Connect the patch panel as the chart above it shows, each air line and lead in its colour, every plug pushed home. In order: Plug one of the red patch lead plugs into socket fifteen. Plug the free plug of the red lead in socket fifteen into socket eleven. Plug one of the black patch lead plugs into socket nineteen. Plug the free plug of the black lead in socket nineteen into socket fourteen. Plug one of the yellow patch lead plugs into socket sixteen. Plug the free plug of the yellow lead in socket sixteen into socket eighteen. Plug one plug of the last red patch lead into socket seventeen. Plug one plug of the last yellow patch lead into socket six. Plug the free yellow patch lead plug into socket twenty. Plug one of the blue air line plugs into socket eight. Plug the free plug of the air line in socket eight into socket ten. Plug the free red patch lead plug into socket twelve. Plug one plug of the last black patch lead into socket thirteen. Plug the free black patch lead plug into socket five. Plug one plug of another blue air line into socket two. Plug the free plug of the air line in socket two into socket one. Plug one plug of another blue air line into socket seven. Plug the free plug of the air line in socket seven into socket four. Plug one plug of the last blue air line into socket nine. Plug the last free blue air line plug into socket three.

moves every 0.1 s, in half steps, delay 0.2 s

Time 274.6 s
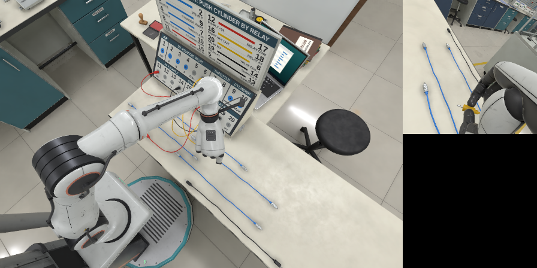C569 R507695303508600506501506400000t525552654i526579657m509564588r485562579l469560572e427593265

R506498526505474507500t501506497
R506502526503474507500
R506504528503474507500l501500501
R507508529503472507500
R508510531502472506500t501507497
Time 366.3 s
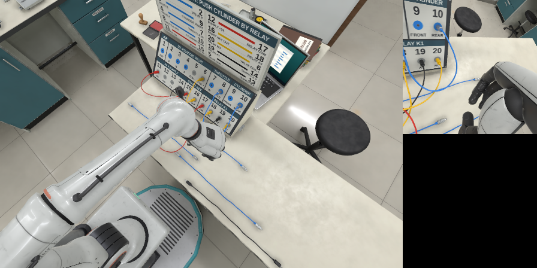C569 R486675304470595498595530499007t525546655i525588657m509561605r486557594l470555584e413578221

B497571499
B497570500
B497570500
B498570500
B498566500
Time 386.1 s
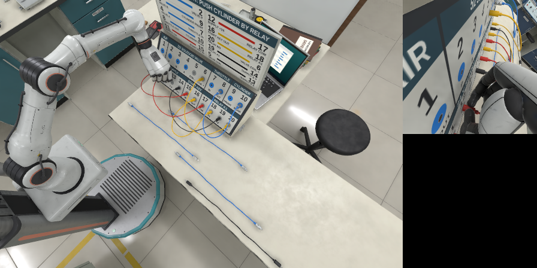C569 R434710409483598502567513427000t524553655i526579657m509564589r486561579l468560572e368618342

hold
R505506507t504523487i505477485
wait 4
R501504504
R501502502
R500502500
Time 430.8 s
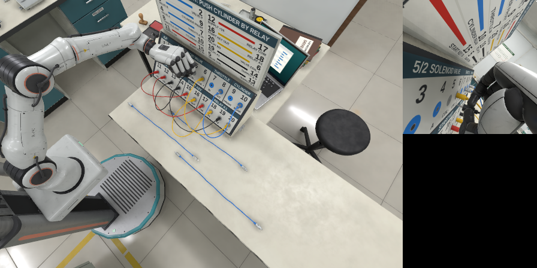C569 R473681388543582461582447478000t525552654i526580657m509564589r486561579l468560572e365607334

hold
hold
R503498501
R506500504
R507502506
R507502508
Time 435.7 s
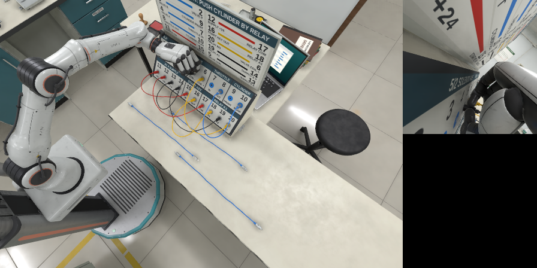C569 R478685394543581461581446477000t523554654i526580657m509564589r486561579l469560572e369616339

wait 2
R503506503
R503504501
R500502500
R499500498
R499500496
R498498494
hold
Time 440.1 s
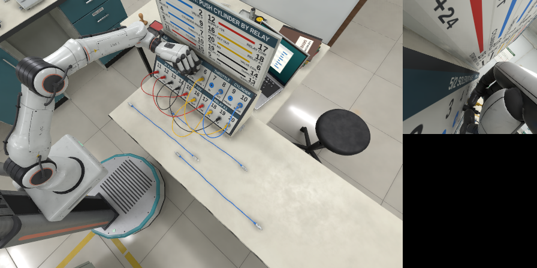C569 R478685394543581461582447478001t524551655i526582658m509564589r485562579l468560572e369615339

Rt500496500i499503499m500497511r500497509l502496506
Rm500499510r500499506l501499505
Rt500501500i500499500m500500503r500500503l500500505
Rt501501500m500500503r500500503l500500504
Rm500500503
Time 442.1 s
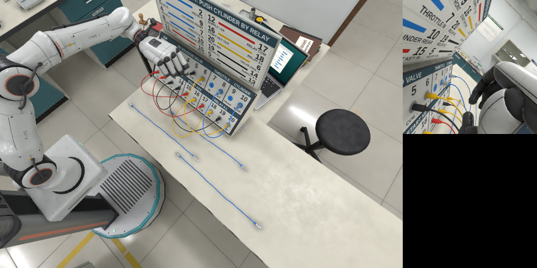C569 R466667376533588465574453451007t525546655i525588657m509561605r486557594l469555585e362600327

R497492443511526502500
R499494442511526500500
R500498444511526500500
R501502446512526498500
R501506448510526498500
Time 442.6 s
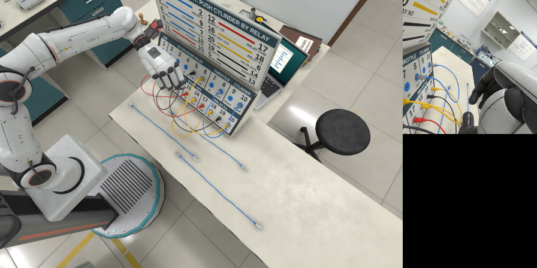C569 R465665359524593471559463428007t525546655i525588657m509561605r486557594l469555585e363595319

R501508448510526498500
R503508447509526496500
R504510449509526496500
R505514453509526496500
R507514452507526495500
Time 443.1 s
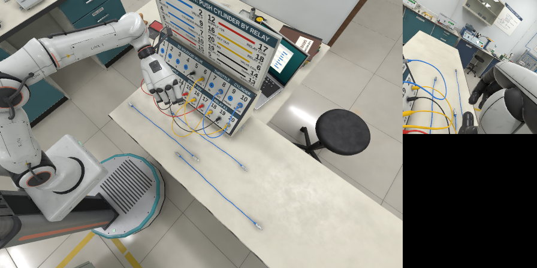C569 R465668346521595476538470413007t525546655i525588657m509561605r486557594l469555585e365594315

R505516453507526495500
R506516455509526495500
R506518455508526493500
R507520457506526493500
R508522459506524493500
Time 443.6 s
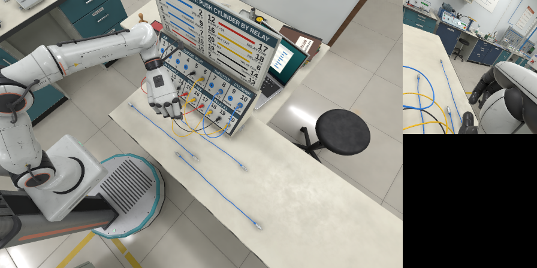C569 R467673334521596479513476404007t525546655i525588657m509561605r486557594l469555585e369595312

R506524459506524493500
R505524457506526493500
R508524459506526493500
R510524460506526493500
R510528460506526493500
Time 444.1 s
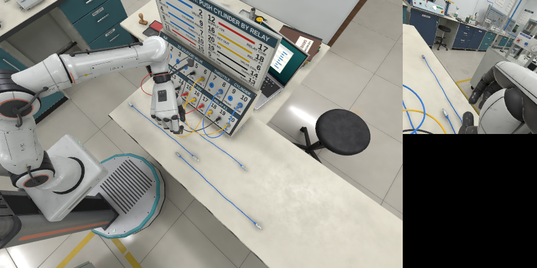C569 R470680322522595479488482402007t525546655i525588657m509561605r486557594l469555585e374597310

R508530460505526492500
R508530460505524492500
R508534460505524492500
R509538462506524489500
R510542466504524488500
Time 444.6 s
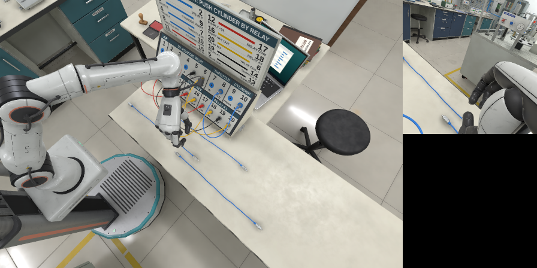C569 R473689312524595479463489408007t525546655i525588657m509561605r486557594l469555585e380600308

R513546467502524489500
R515556471501524487500
R516564475501522485500
R514568480499518485500
R511568483499514487500
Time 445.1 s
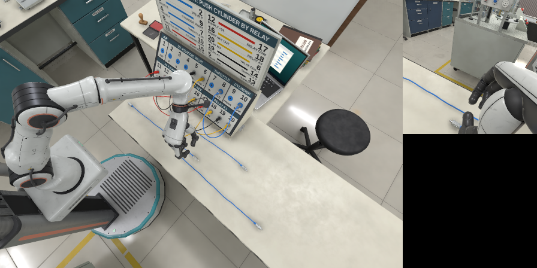C569 R477704303531591474442496419007t525546655i525588657m509561605r486557594l469555585e388607307

R506570487501510491500
R502564493
R499552498
R497532499
R497512499502500499500
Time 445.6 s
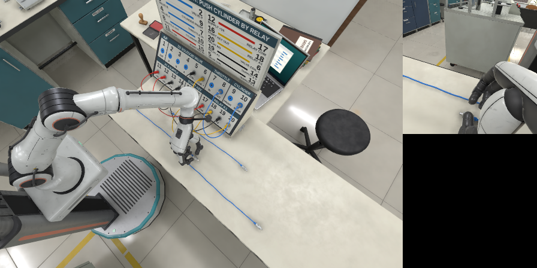C569 R479721300534589470435500424007t525546655i525588657m509561605r486557594l469555585e394614309

hold
hold
hold
hold
R496498501
hold
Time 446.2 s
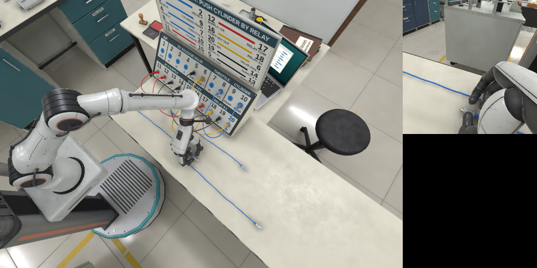C569 R479724300535589471435500424007t525546655i525588657m509561605r486557594l469555585e395615309

hold
hold
R498500501
R498502501
R499504503500502500500
R499506503
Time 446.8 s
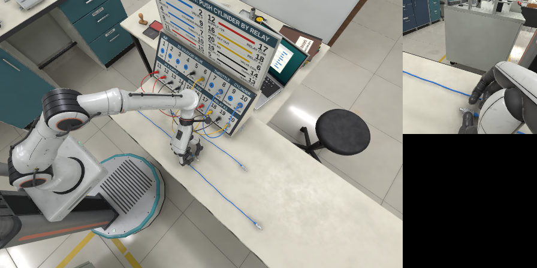C569 R479725301535589471435500424007t525546655i525588657m509561605r486557594l469555585e395615310

R498506501
R498506501
R498504501
R497502499
R497500499
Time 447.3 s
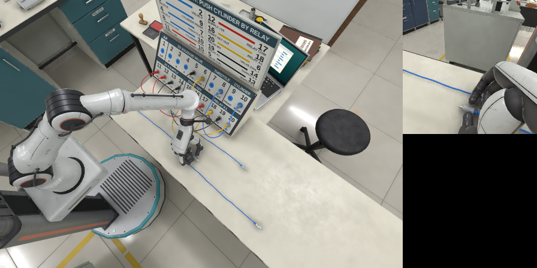C569 R479727301534589471435500424007t525546655i525588657m509561605r486557594l469555585e396617310

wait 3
R499500498
R499502498
hold
R497500499
R497500499
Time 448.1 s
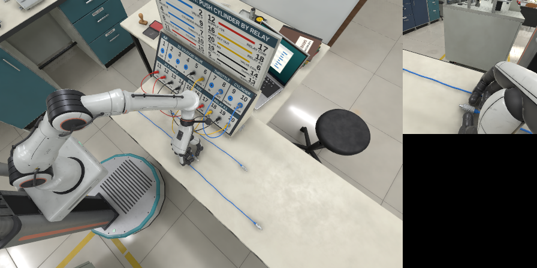C569 R479727301534589471435500424007t525546655i525588657m509561605r486557594l469555585e397617310

hold
R498500501
hold
hold
Rt500502500i500497500
Rt500505500i501495500
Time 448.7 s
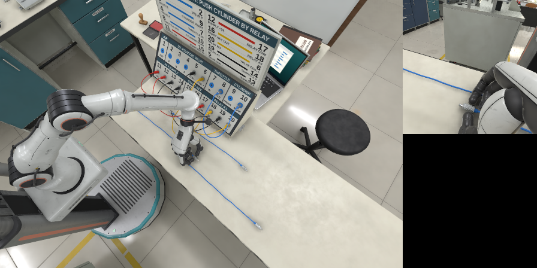C569 R479728301534589471435500424007t525546655i525588657m509561605r486557594l469555585e397617310

hold
R499500498i501495500
Rt499502500i500495500
Rt499498500i499500500
Rt500500499i500499499m500500499r500500499l501500499
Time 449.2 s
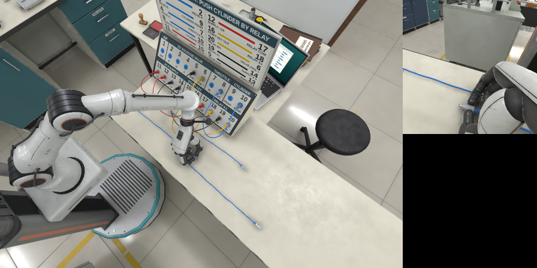C569 R479728301534589471435500424000t525551655i526582657m508562605r486557594l469555585e397617310

R497502499t501503498i501497497m500500496r500500496l501501497
Rt501505498i501495497m500500495l501501496
Rm500500495r500500496l501501496
Rt500505499i500495499m500500495r500500496l501501496
Rm500500496r500501496
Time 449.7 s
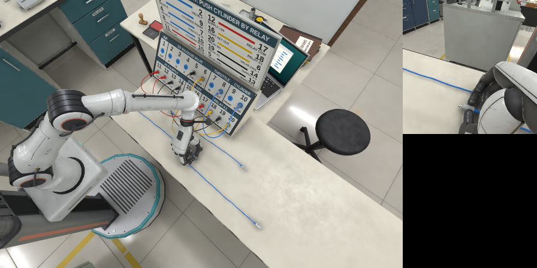C569 R479728301534589471435500424000t525551653i526581655m509562601r486557590l470556581e397617310

Rm500500496r500501496l500501497
Ri501495498m500500496r500501496l500500497
Rt500505498m500500496r500501496l500501497
Rm500500496r500501496l500501497
Rm500501497l500501497
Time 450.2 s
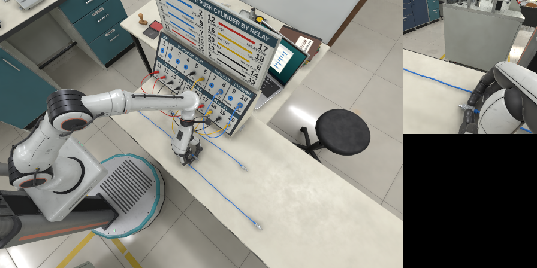C569 R479728301534589471435500424000t525551654i526580656m509562593r486558583l470557575e397617310

Rm500501497r499502498l500501498
hold
R497498499t500507497i501494497m500501499
R499494498t501511495i502489494m500501501l500500501
R499490498t501512495m500501501l501500500
R500484500t501507497i501493496m500501500r500501499l500500499
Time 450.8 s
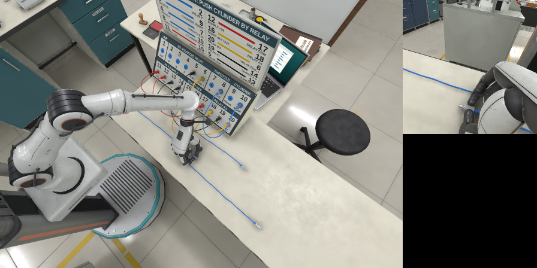C569 R479728301534589471435500424000t525552654i526580656m509563589r485560580l469559573e396617310

R498480501t501505498i501495498m500500499
R498478501
R499482498
R499488498t501506498i501494498
hold
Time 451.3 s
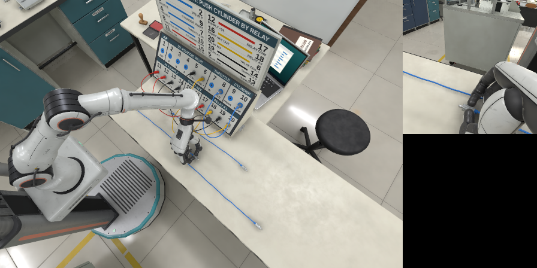C569 R479723301534589471435500424000t525552654i526580656m509564589r486561580l468559572e395615310

hold
hold
R494480500497498497500
R489460500496496495500
R485440499495494493500t501508497i501493497
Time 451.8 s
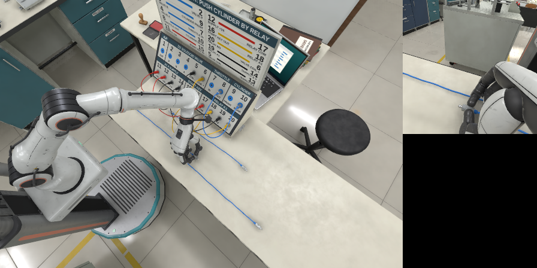C569 R479721301535589470435500424000t525552654i526579657m509564589r486561580l468559572e394614310

R482428498493494492500t501509496i502492496
R481426501493492492500t501510495i502491495
R480428503493492492500t501512494i502489494
R478428509492490495500t502513493i502488493
R477430513492490497500t501515493i502487493
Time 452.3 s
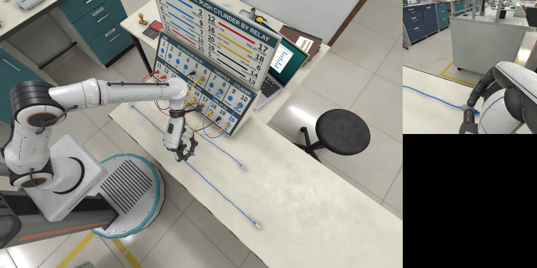C569 R475703301544584469441501419000t525552654i526579657m509564589r486561580l468559572e383602307

R477430518492488497500t502515493
R476430520493488498500i503486493
R474430521493488498500i503486492
R473432523493488498500
R471434526492486501500
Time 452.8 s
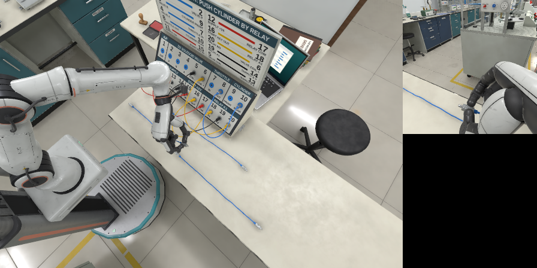C569 R469685306549581469450497413000t525553655i527579657m509564589r486561580l468559572e373594306

R471436526492486501500
R473438530492484501500
R474438533493484503500
R473442540493482503500
R472448545491480504500
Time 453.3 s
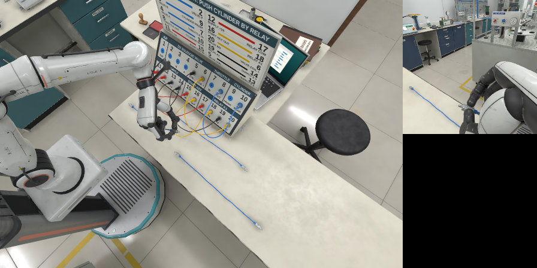C569 R462665315553580472466490407000t525553655i527579657m509564589r486561580l468559572e360587303

R469452548488480507500
R471456552488478509500
R472464556488476509500
R474468555488476509500
R474474555487478509500
